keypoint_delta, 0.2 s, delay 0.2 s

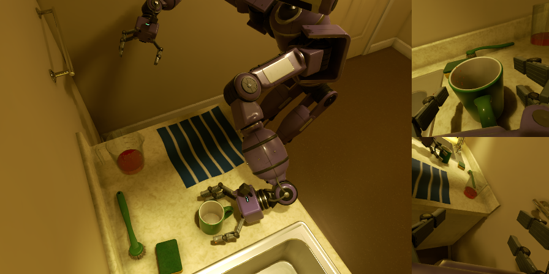R -268 729 964, -16 35 -92, -92 -39 1, 128. L 9 878 360, -93 30 -21, -22 0 98, 128. Camera 932, 0 79 61, 100 0 0

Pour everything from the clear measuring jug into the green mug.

R499506489506497498496498500 L510497502
